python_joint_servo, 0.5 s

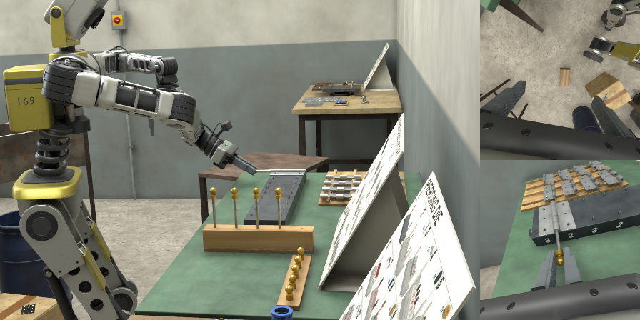R joints 72 -10 -111 69 23 -88 -65, 541 51 43, 80 -27 -53, -32 -95 0, 13. L joints 90 77 -93 134 -92 88 -22, 308 275 143, -1 0 -100, -99 -17 0, 110. Torso joints 429. Base. Camera 270 -1882 511, 12 97 -22, 99 -13 -5
right.servo_j([1.262, -0.168, -1.935, 1.196, 0.408, -1.532, -1.133])
right.gripper.move(0.013)
left.servo_j([1.578, 1.335, -1.624, 2.344, -1.599, 1.543, -0.391])
left.gripper.move(0.110)
torso.move(0.429)
base.move(0.000, 0.000, 0.000)

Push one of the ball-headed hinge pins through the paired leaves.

right.servo_j([1.264, -0.162, -1.932, 1.162, 0.407, -1.496, -1.151])
right.gripper.move(0.000)
